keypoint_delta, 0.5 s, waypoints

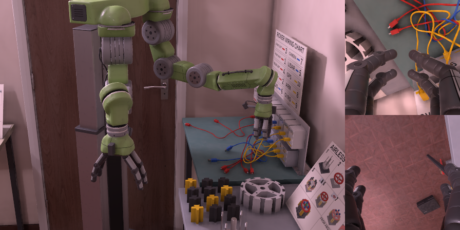R -153 654 1141, 0 100 0, 96 0 -29, 126, tips 18 -74 147, 18 74 147, -18 74 147, -18 -74 147. L 384 746 1676, 2 100 -1, 42 0 91, 17, tips 18 17 147, 18 -16 147, -18 -17 146, -18 17 147. Base. Camera 918, 0 37 93, 100 -1 0

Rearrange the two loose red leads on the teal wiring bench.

R500500500500500500500499500 L454515497515501490476501513t500500500i500500500m500500500r500500500 B500500500
